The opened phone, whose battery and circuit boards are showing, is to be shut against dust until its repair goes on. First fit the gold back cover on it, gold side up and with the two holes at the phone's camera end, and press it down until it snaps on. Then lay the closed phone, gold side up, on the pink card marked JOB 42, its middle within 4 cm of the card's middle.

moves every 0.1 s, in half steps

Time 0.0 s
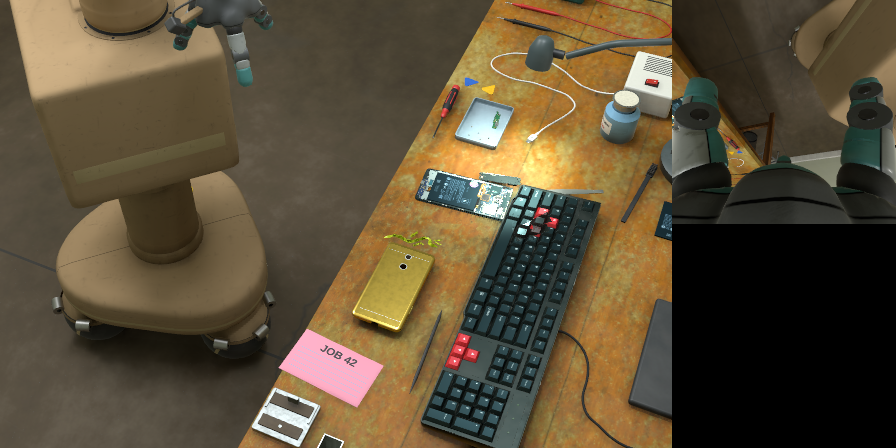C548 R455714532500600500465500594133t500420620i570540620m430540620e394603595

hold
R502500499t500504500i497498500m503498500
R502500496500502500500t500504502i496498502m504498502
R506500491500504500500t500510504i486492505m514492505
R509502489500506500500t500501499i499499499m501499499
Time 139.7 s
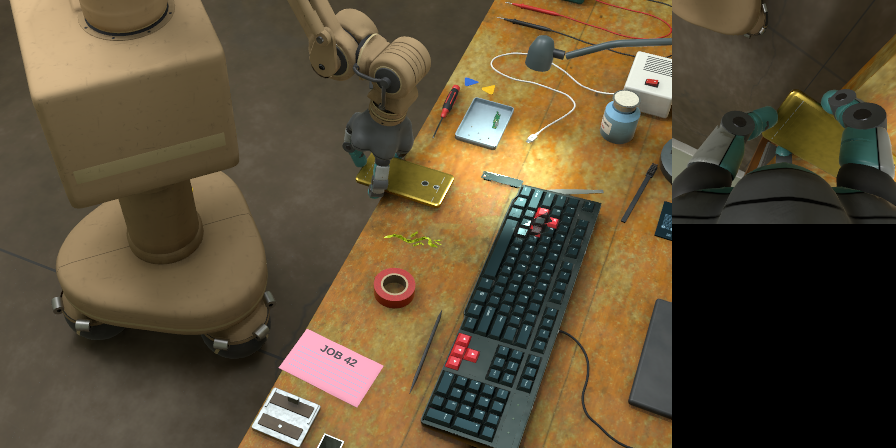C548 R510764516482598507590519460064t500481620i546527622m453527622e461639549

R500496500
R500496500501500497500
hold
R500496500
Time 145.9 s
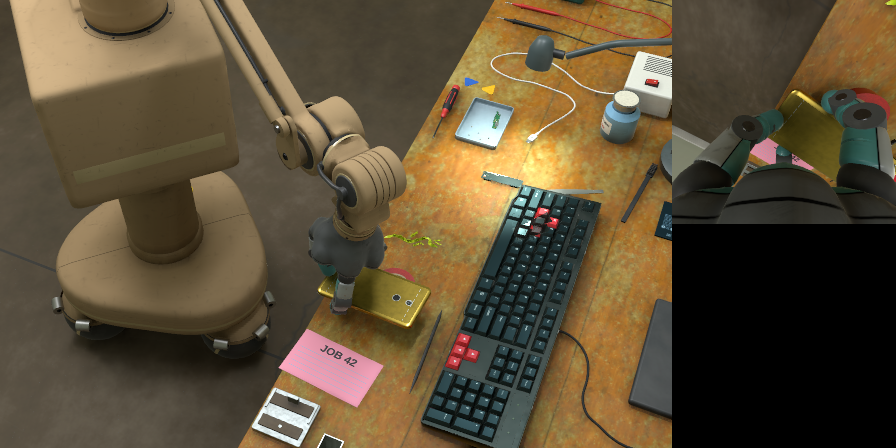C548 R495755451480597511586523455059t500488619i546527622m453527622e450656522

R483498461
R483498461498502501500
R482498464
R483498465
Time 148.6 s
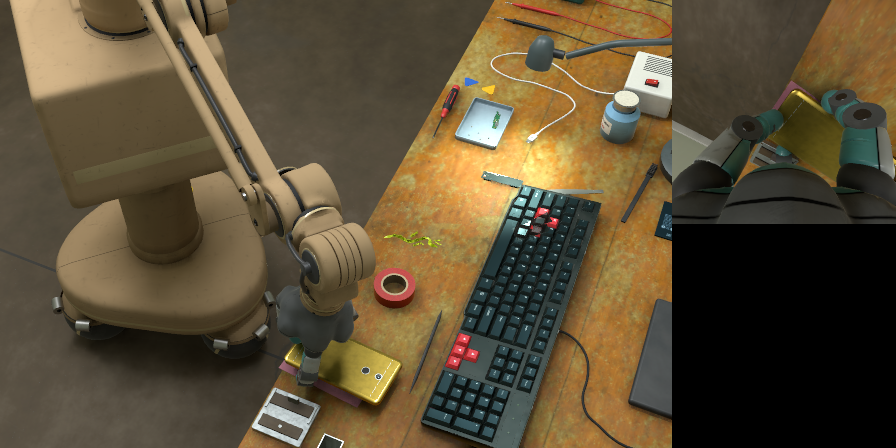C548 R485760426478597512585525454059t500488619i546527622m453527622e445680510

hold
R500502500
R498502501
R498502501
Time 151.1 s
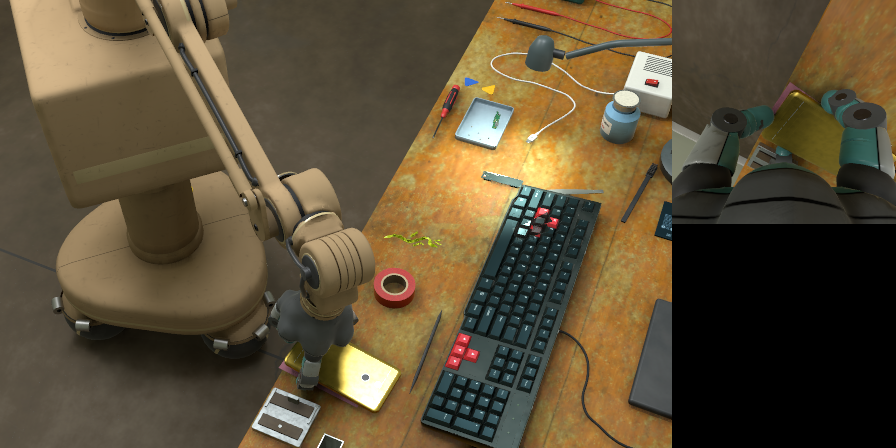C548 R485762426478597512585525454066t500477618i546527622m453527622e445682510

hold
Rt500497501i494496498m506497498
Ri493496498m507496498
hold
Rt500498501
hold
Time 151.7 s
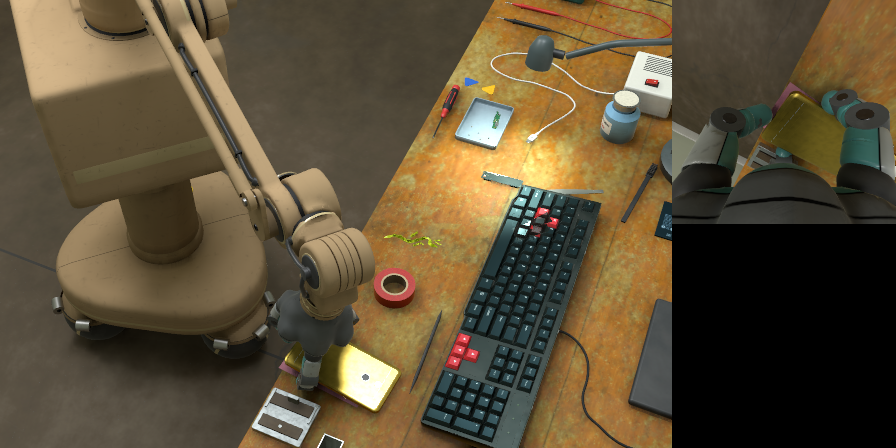C548 R485762426478597512585525454069t500474620i546527621m453527621e445682510

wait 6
R498500501
hold
R501502502
hold
R500498500
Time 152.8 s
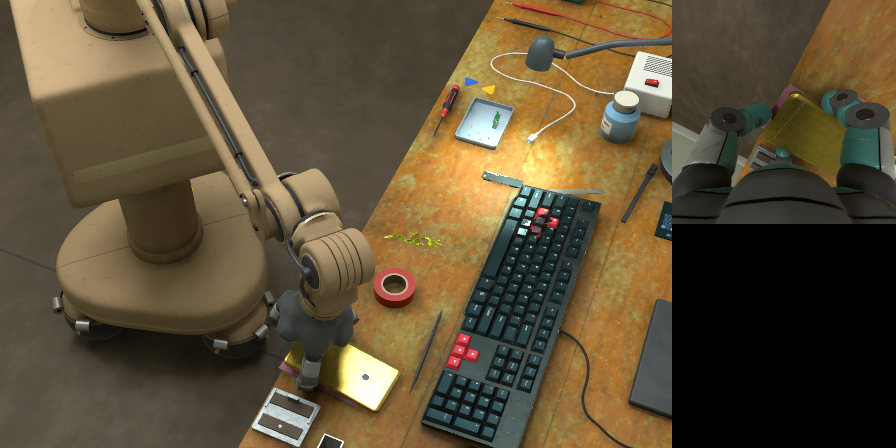C548 R485763426478597511585525453069t500474620i546527621m453527621e445682510

hold
hold
hold
Ri493496499
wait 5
R500500500
hold
hold
hold
Ri501500499m500500498
Ri501501497m498501497
Ri502501497m497502497
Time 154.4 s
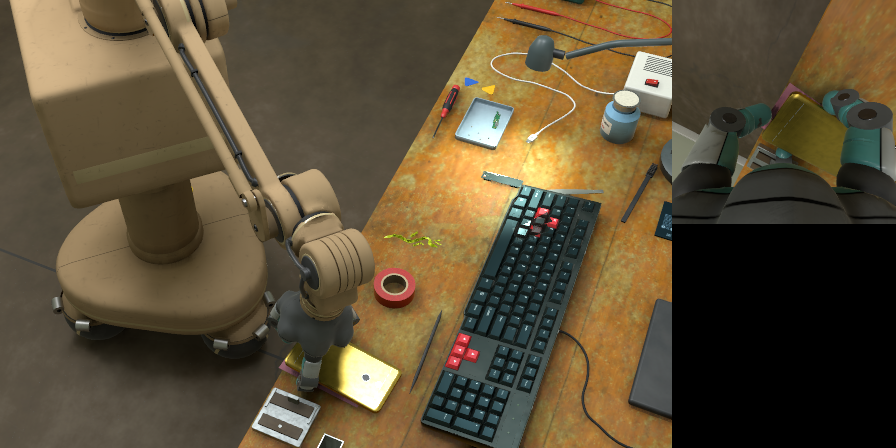C548 R485763426478597511585525454070t500474620i547527620m452528620e445682510

Rm499500497
Ri500500499m502499499
R500502500i499500501m502499501
hold
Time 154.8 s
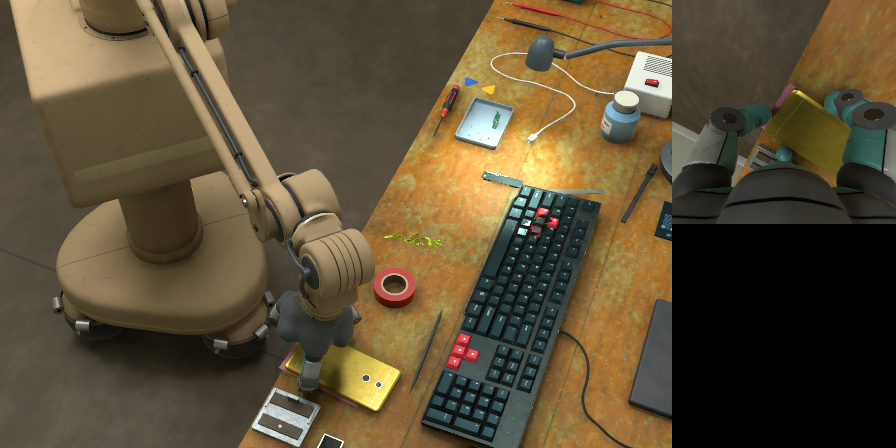C548 R485763426478597511585525454071t500474620i548528618m452528618e445682510

Ri499499502m501499502
R499498503m502499502
R499498503501500502500m503498503
Ri498499501m504498502
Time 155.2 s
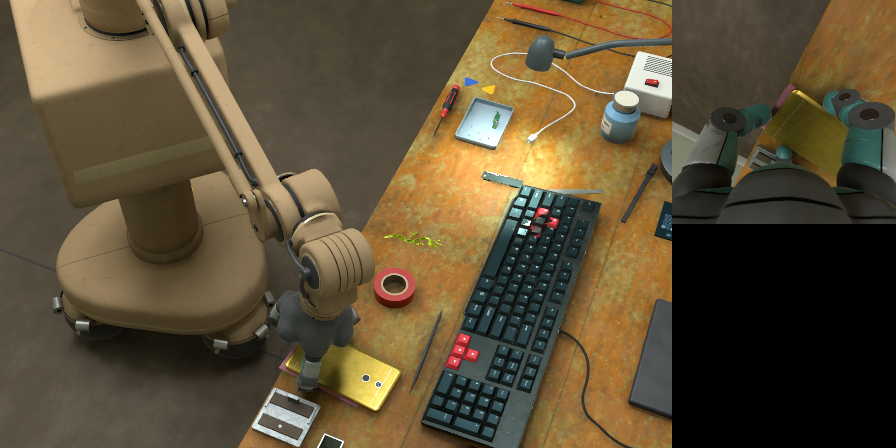C548 R485763426478597512585525453070t500474620i547527620m452528620e445682510

R500500500i499499501m504497502
Rt500492500i505503500m499500501
Rt500483501i510506499m496502500
Rt500482501i513507498m492504499
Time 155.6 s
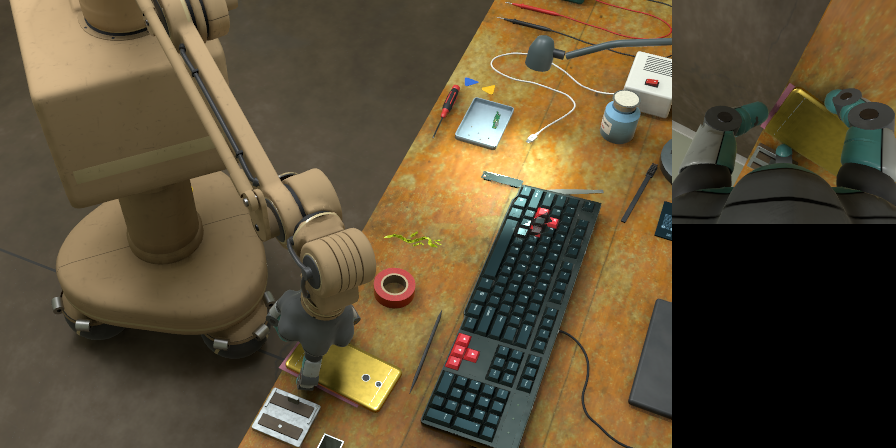C548 R485763426478597511585525453076t500467620i550529620m453527621e445682510

Rt500480501i508504499m489506498
Rt500480499m489506497
Ri498499500m490506497
Ri493496500m495503498
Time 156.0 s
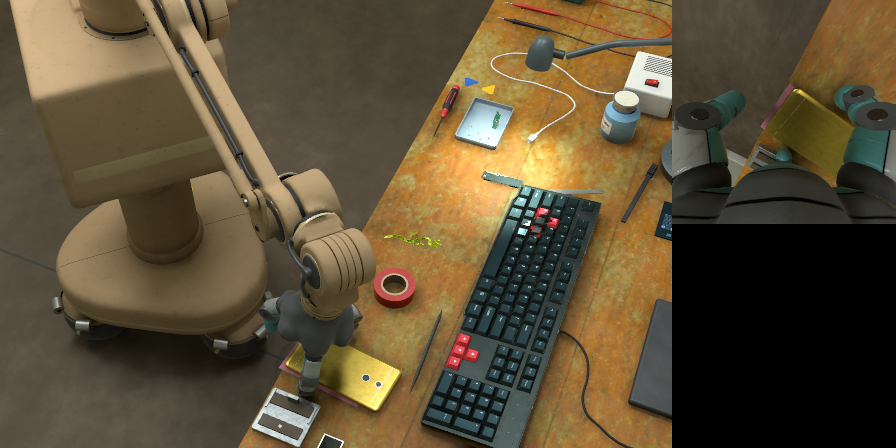C548 R485763426478597512585525454104t500444620i557533619m443533619e445682510

Ri489494500m503498500
Ri486492501m507496502
Ri488493500m507496502
Ri497498501m510494503
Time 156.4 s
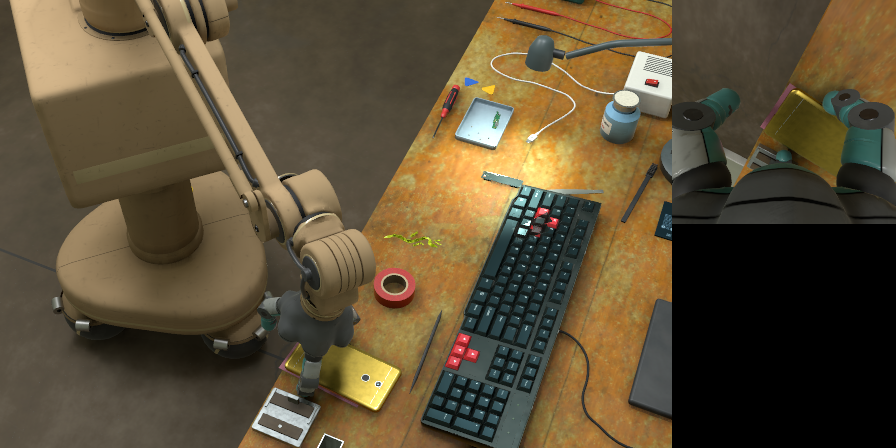C548 R485763426478597512585525454096t500441620i545526620m445532620e445682510

Ri504502500m510494502
Ri508505500m511494501
Rm512493500
hold
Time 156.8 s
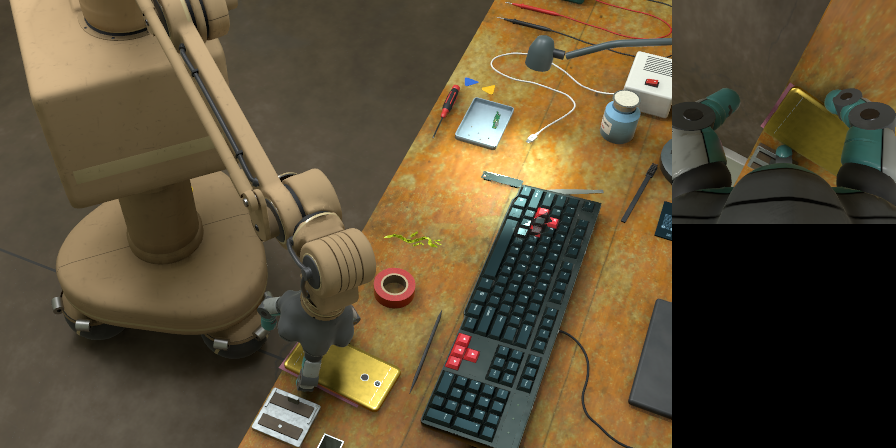C548 R485763426478597511585525453093t500441620i550529620m454527621e445682510

R498498501i503502500m504498500
R498492501i504502500m496502499
R500486500i504502500m490506498
R500480500i502501500m489506498
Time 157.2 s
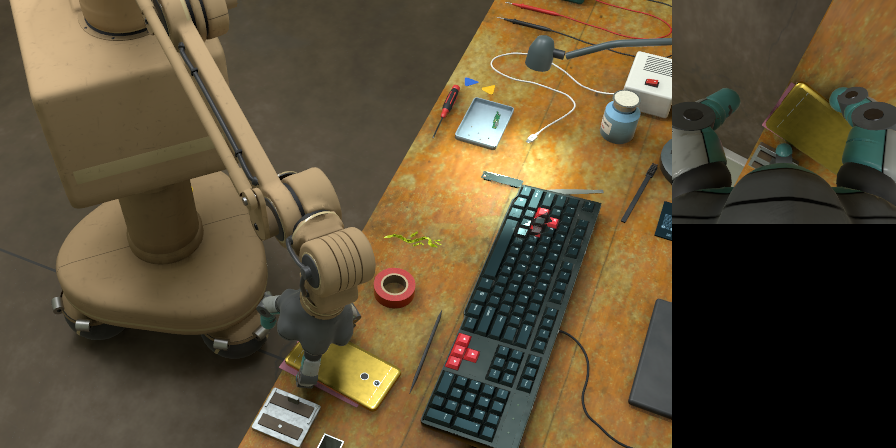C548 R485762426478597512585525454096t500441620i554531620m454527621e445681510

R500478500i499500500
R500476500m498501500
R500476500
R500476500
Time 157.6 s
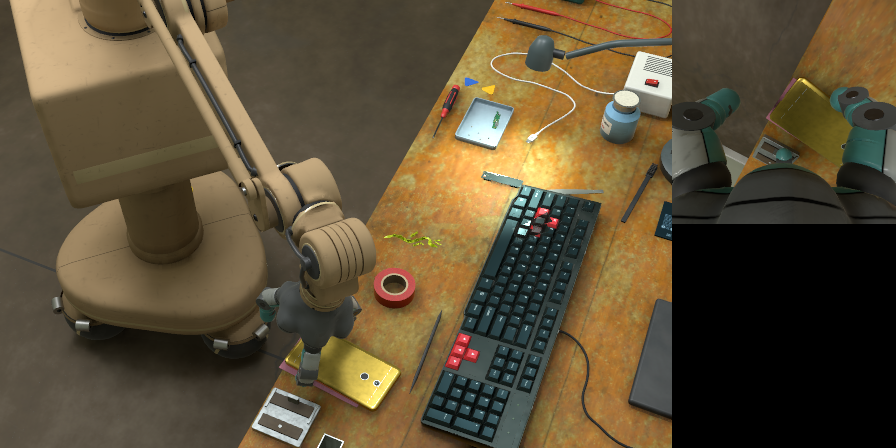C548 R485757426478597512585525454100t500441620i553531620m447530620e445679511

R498476501
R500480500
R500484500
R500488500
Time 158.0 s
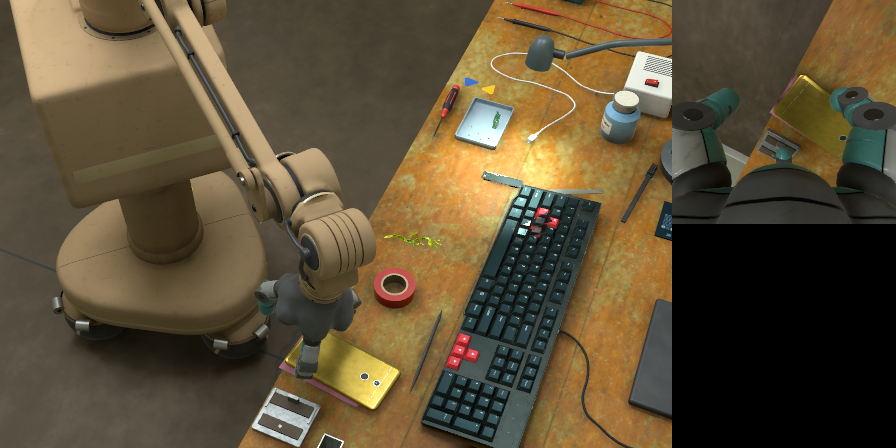C548 R485753426478597512585525454100t500441620i553531620m448530620e445676511

R498492501
R500496500
R500498500
hold
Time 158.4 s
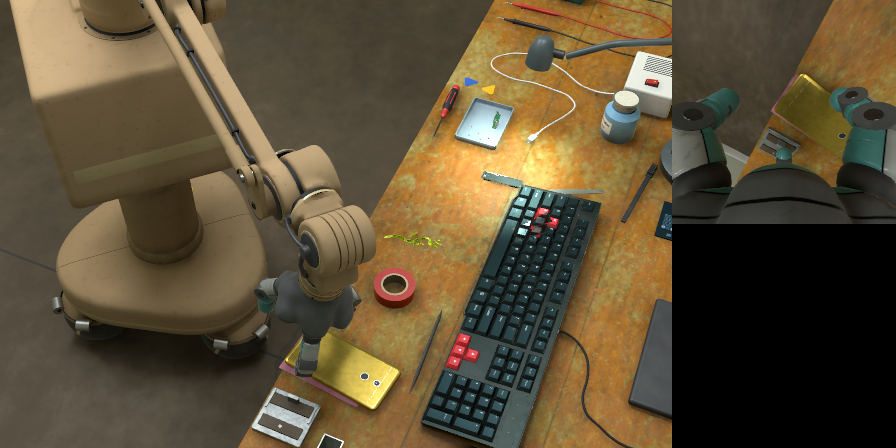C548 R485752426477597512585525454100t500441620i553531620m448530620e444676511

hold
hold
R501498502t500497500i501500500m498501500
R501496502499500498500t500494500i504502500m495503500
R499494503t500491500i507504500m492504500
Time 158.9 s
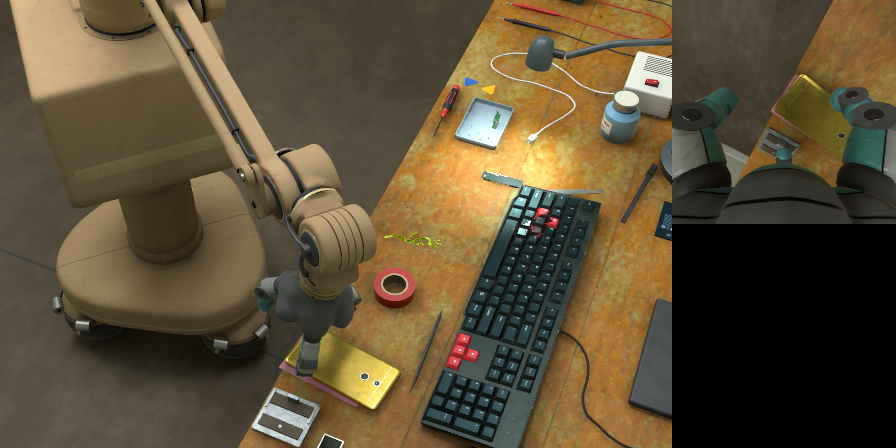C548 R485752426478597512585525454103t500438620i554531620m447531620e444675511

R499492503499500498500t500489500i509505500m490506500
R501488504498500497500t500488500i510506500m490506500
R501486509t500489500i510506500m490506500
R501484512499500496500t500492500m493504499
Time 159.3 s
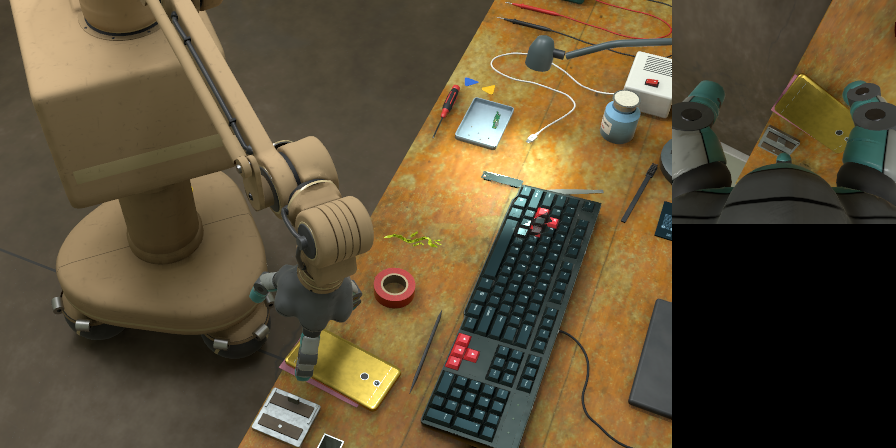C548 R485750427479597510585523453131t500424620i566538620m434538620e444670512

R503484515498500494500i504502500
R504482519495500493500
R504480527497500495500t500499500
R504480531498500494500
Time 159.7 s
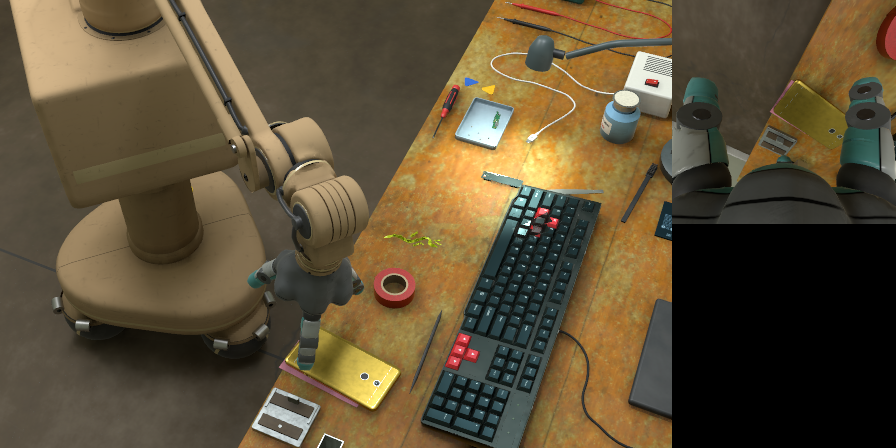C548 R486746431483598508586519453133t500420620i570540620m431540619e443661515

R506482537498500494500
R506480544497500492500
R508480550495500493500
R510482556495500493500
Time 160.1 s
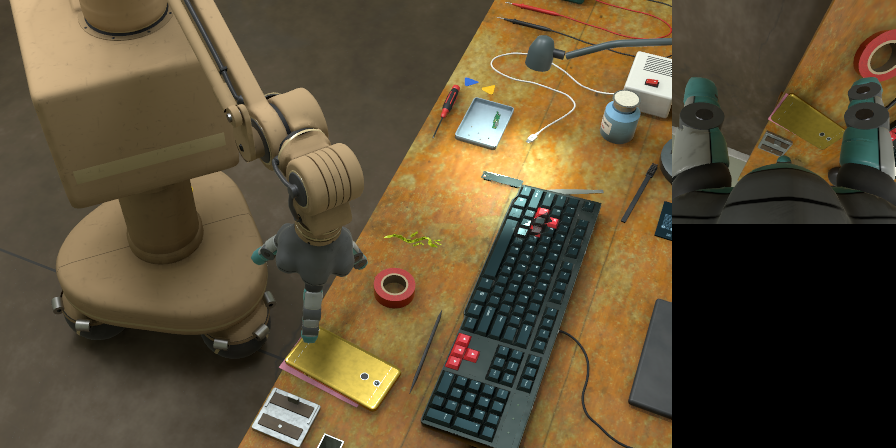C548 R487742440488599506587513452133t500419620i570540620m431540619e442649521

R512484564497500492500
R513486569497500492500
R513486571498500494500
R514488570498500494500
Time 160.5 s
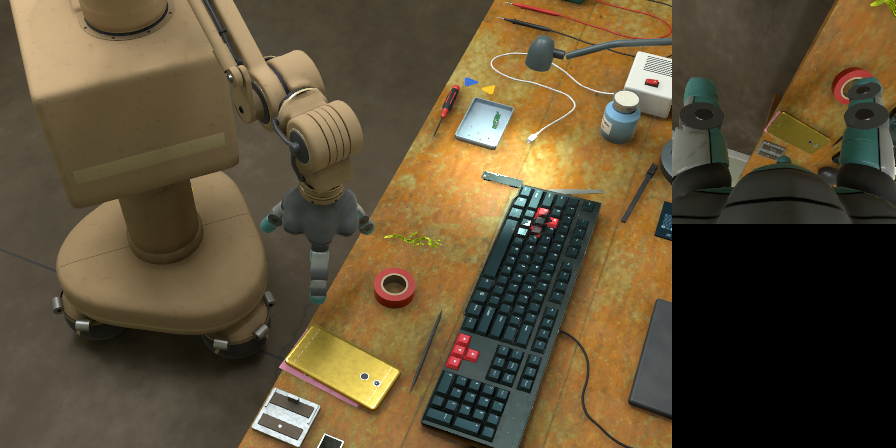C548 R490740453493600503588508452133t500419620i569540620m431540619e441638529

R513490571498500494500
R513490571498500494500
R510492568499500496500
R511494563499500496500
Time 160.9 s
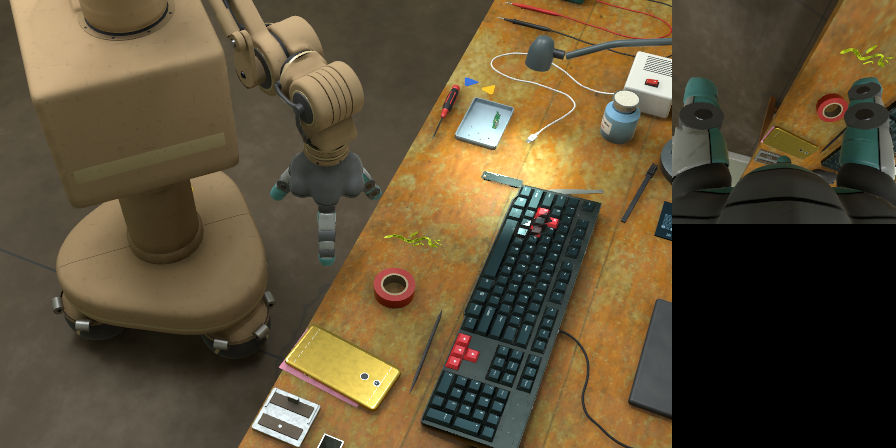C548 R492738468497600501588503452133t500419620i569540620m431540619e439629538

R511496555499500496500
R510496546
R507498539499500498500
R504498527499500498500
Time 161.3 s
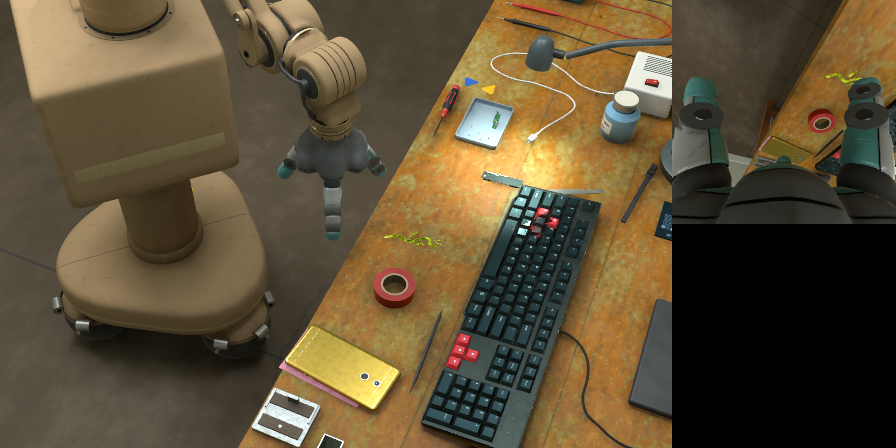C548 R494737478499600500588501452133t500419620i569540620m431540619e439625543

R502498518
hold
R501500502
hold
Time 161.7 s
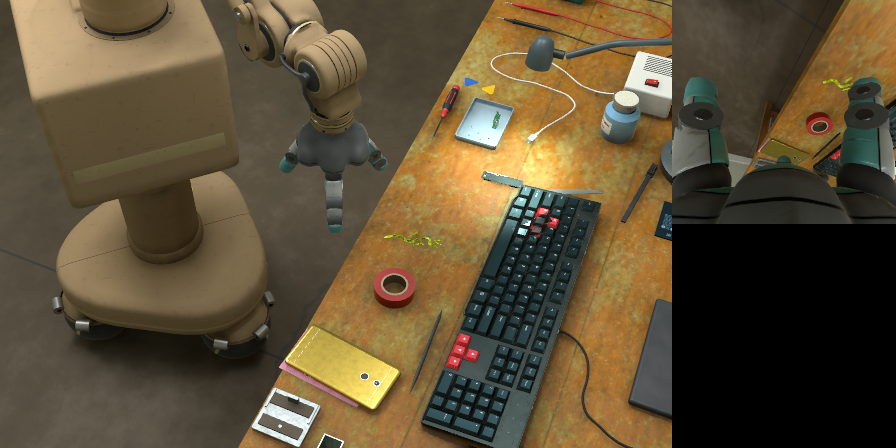C548 R495737480500600500588500452133t500419620i569540620m431540619e439624544

hold
hold
hold
hold
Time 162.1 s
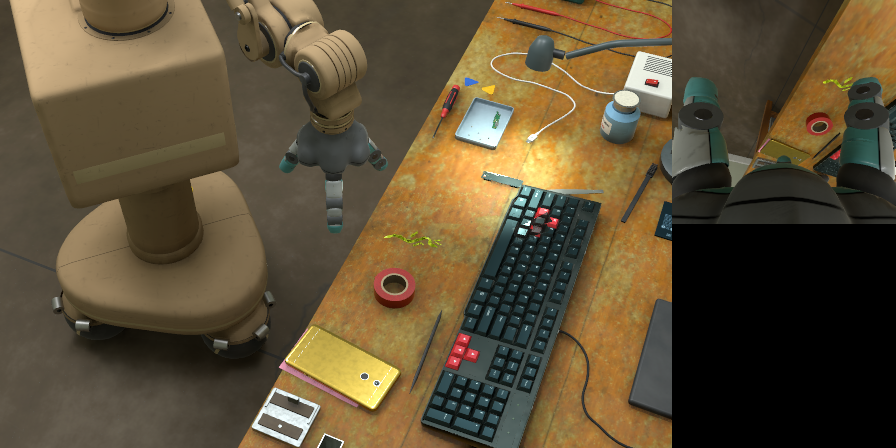C548 R495737480500600500588500452133t500419620i569540620m431540619e439624544

hold
hold
hold
hold
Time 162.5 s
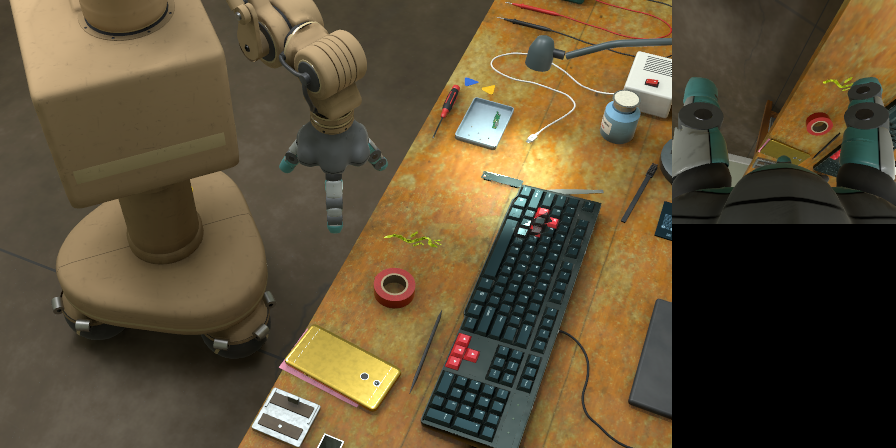C548 R495737480500600500588500452133t500419620i569540620m431540619e439624544

done
